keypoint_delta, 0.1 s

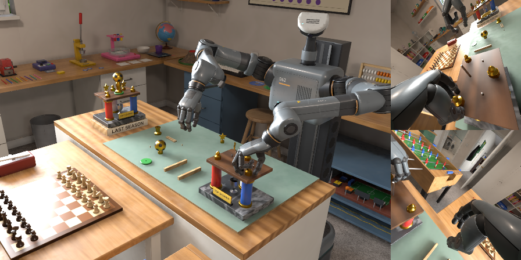R -5 548 1279, 0 100 0, -54 0 -84, 30, tips 17 24 124, 26 70 124, 6 70 124, -13 40 67. L 194 622 1074, -1 100 0, 98 1 -18, 30, tips 17 -23 123, 26 -70 124, 6 -70 125, -13 -40 66. Base. Camera 799, 1 40 91, 100 -2 0

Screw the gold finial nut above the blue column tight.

R500500500498499495503499503t500500500i500500500m500500500r500500500 L502499502501501514492500480t500501500i500500500m500500500r500500500 B500500500
